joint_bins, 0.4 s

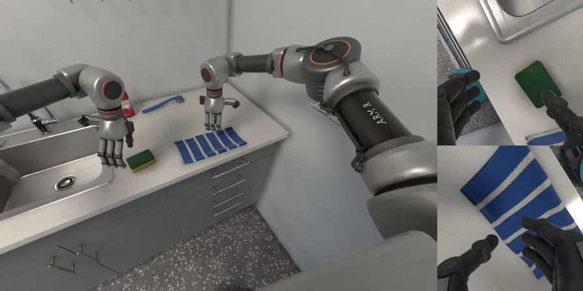R joints 103 19 -123 56 -66 72 56, 702 -168 223, 7 -2 -100, -91 42 -7, 30, tips 0 -25 145, 23 23 147, 0 23 147, -23 23 146. L joints 94 29 -93 77 -90 98 29, 594 183 254, -5 16 -99, 94 -32 -10, 82, tips 0 52 145, 23 -48 146, 0 -48 147, -23 -47 146. Torso joints 726. Base. Camera 128 -22 683, 68 -19 -71, -27 -96 0

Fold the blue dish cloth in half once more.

128 112 127 126 136 130 202 61 128 128 128 128 128 128 128 128 128 128 128 128 139 172 122 168 119 143 67 161 128 128 128 128 126 128 128 127 128 128 127 128 128 128 128 128
